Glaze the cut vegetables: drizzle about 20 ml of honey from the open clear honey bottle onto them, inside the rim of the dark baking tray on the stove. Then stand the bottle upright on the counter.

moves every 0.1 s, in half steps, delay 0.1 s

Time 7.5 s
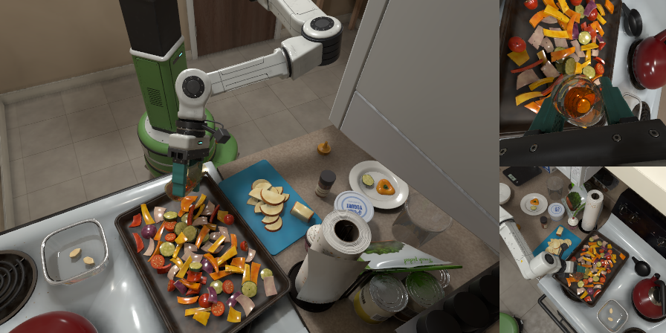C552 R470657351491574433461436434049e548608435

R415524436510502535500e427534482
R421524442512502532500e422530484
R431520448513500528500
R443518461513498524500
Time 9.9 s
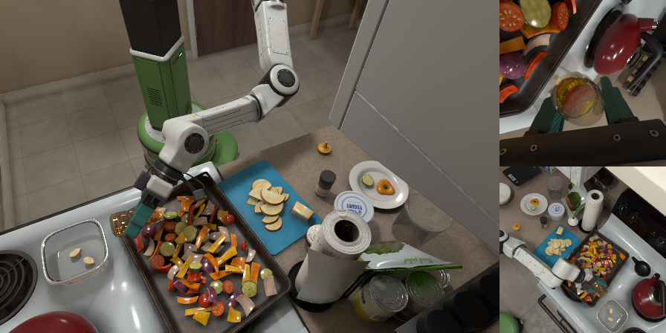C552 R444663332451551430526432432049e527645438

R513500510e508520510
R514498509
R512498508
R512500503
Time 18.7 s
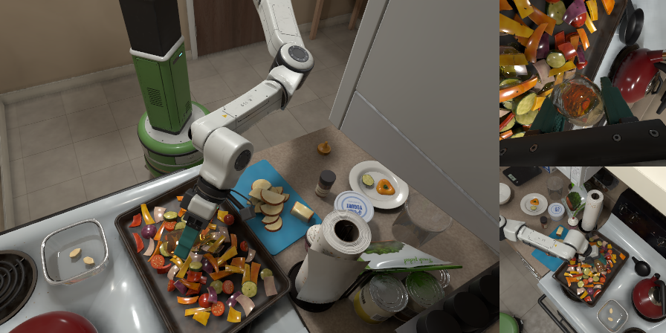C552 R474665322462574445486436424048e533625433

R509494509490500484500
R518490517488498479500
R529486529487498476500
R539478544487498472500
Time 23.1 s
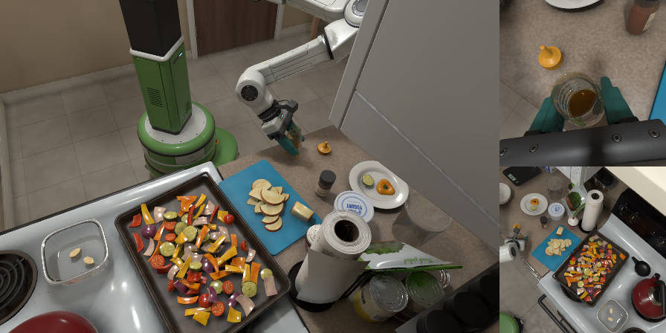C552 R546682414565571473462500407049e579602456

hold
hold
hold
hold
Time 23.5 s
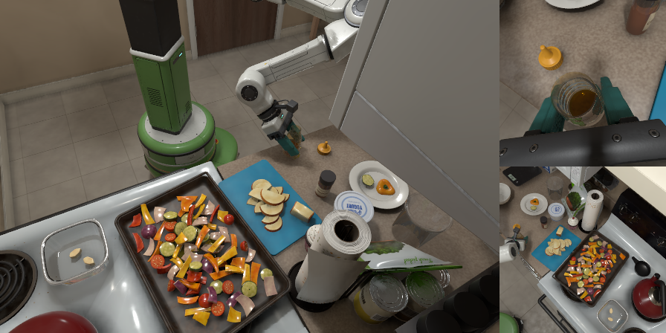C552 R546682414565571473462500407049e579602456

hold
hold
hold
hold
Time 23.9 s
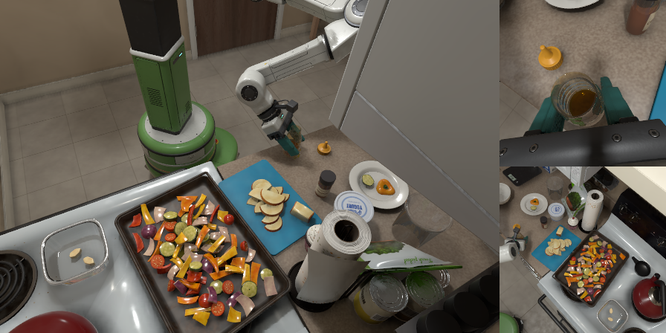C552 R546682414565571473462500407049e579602456

hold
hold
R500500500
hold
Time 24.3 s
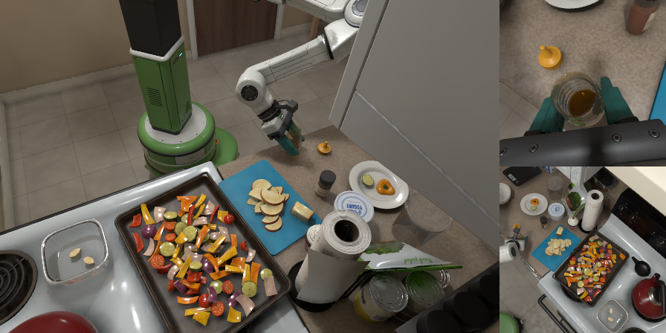C552 R546682414565571473462500407049e579602456

hold
hold
hold
hold
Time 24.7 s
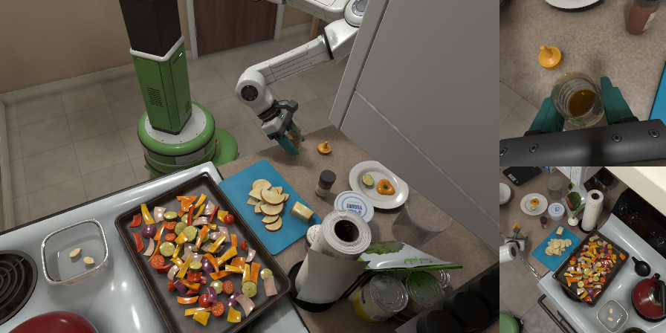C552 R546682414565571473462500407049e579602456

hold
hold
R500500500500500500517
hold
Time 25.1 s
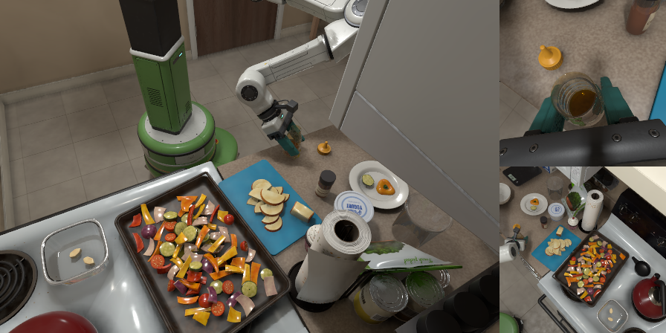C552 R546682414565571473462500407049e579602456

hold
hold
hold
hold
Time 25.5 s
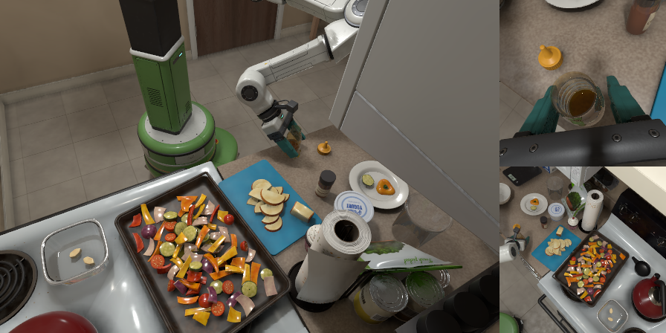C552 R546683414565571473462500407066e580602456

R499498502
R492492503
R483482508
R473472512
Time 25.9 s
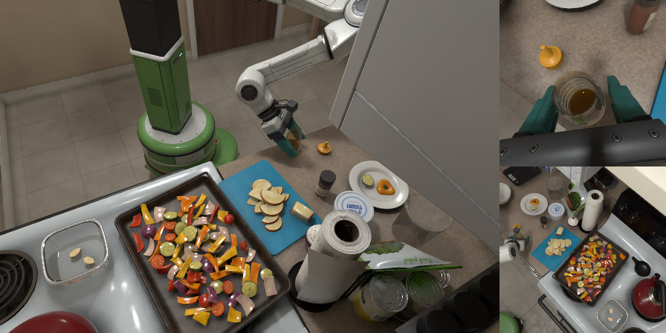C552 R546682414565571473462500407066e579602456

R467464514
R462456515e481468484
R459450516500500500528e465442480
R459450516e465440481
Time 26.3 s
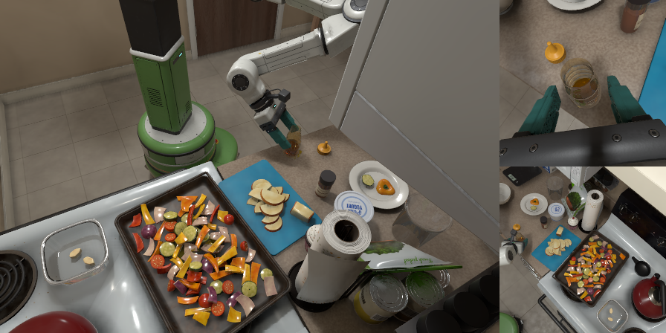C552 R539675417565571473462500407066e576598453

R463454514e463442485
R473464512e469446490
R479472508e477458494
R489484506e484478497
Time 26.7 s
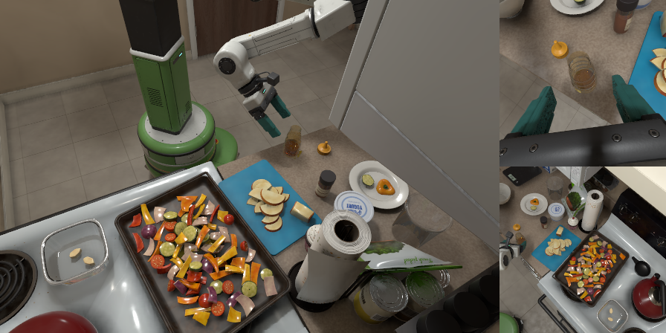C552 R532665420565571473462499407082e569585450

Re496492500
hold
hold
hold
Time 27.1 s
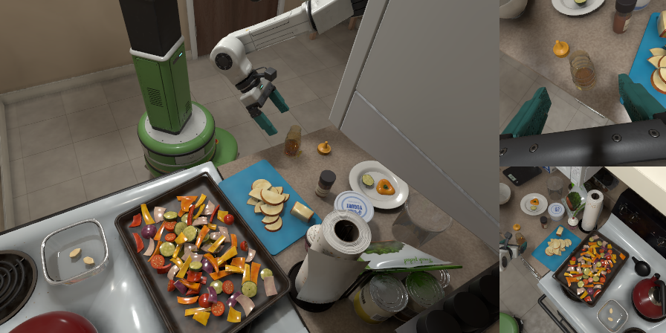C552 R530663420565571473462500407094e567582450

hold
hold
hold
hold
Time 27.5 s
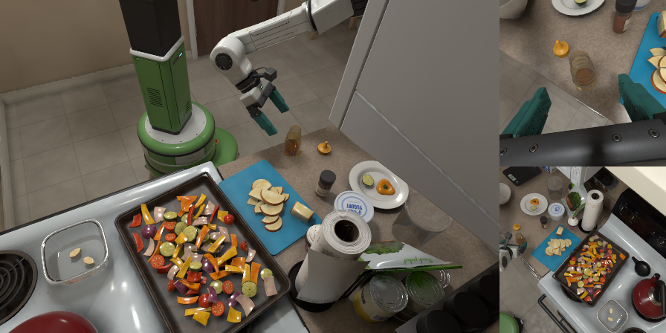C552 R530663420565571473462500407094e567582450

hold
hold
hold
hold
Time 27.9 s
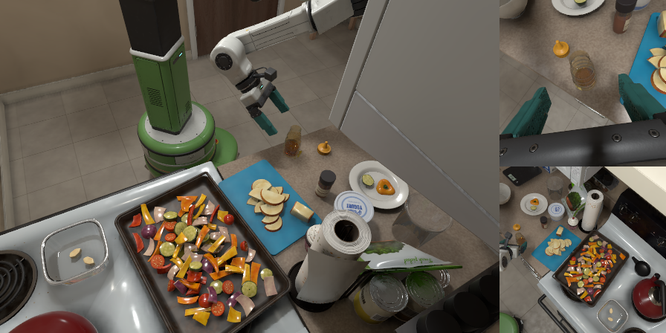C552 R530663420565571473462500407094e567582450

hold
hold
hold
hold
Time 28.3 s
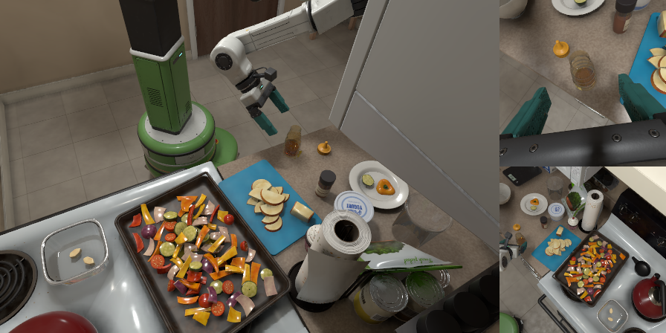C552 R530663420565571473462500407094e567582450

done
